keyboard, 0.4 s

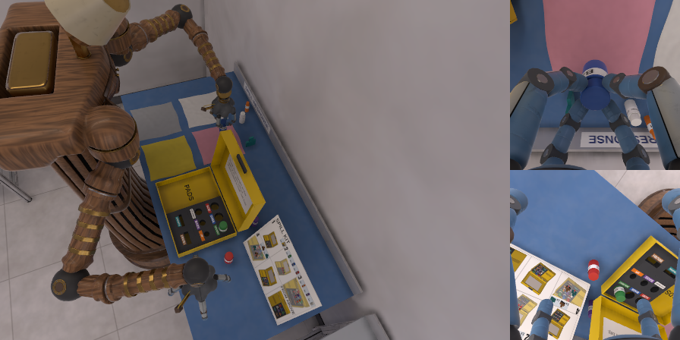R -68 1253 190, 0 100 0, -24 0 97, 195, tips 0 -110 179, 109 0 179, 0 109 179, -109 0 179. L -23 1362 1078, 1 100 0, -93 1 37, 31, tips 0 26 178, 26 0 178, 0 -24 178, -25 0 179. Base. Camera 2392, 10 86 49, 99 -11 0

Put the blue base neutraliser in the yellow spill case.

L> a76 f1 s29 x15
